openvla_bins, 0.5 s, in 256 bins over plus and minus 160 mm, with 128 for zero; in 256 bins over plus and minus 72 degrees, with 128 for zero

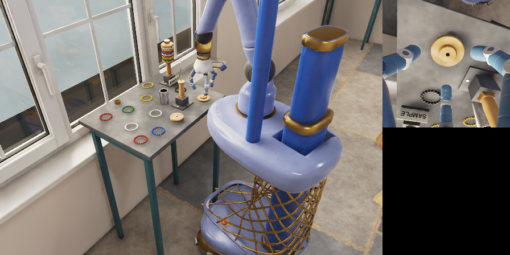R 57 -182 1491, 2 80 60, -77 40 -50, 74, tips 0 -46 146, 38 22 146, -38 22 146. Base. Camera 1609, -2 -80 -60

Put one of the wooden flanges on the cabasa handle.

126 150 143 128 128 128 133 128 128 128 130 129 128 126 129 128 128 128 128
